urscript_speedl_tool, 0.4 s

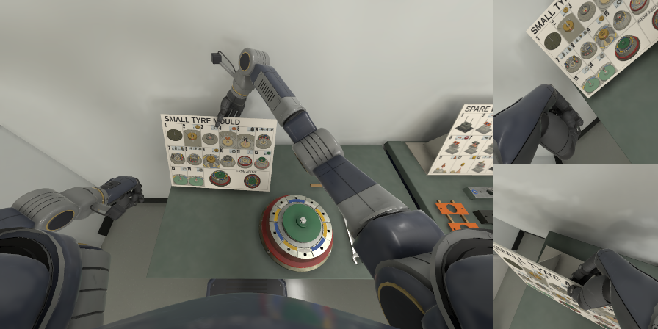R -104 441 479, -50 65 -57, -7 62 78, 0, tips 15 39 124, 21 51 125, 4 52 125, -12 50 122, -28 49 108. L -345 530 222, 0 100 0, -17 0 -99, 0, tips 21 -44 81, 17 -46 124, 6 -44 74, -10 -40 66, -22 -39 60. Base. Head 0 56. Camera 705, 0 83 56, 100 0 0

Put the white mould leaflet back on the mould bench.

speedl(in_tool([-0.021, 0.037, 0.032, -0.44, 0.00, 0.00]), a=5) # right
rq_move(254) # right
set_thumb([0.000, 0.000, 0.000]) # right
set_index([0.000, 0.000, 0.000]) # right
set_middle([0.000, 0.000, 0.000]) # right
set_ring([0.000, 0.000, 0.000]) # right
set_little([0.000, 0.000, 0.000]) # right
speedl(in_tool([0.000, 0.000, 0.000, 0.00, 0.00, 0.00]), a=5) # left
rq_move(255) # left
set_thumb([0.000, 0.000, 0.000]) # left
set_index([0.000, 0.000, 0.000]) # left
set_middle([0.000, 0.000, 0.000]) # left
set_ring([0.000, 0.000, 0.000]) # left
set_little([0.000, 0.000, 0.000]) # left
set_base([0.000, 0.000, 0.000])
set_head([0.00, 0.00])
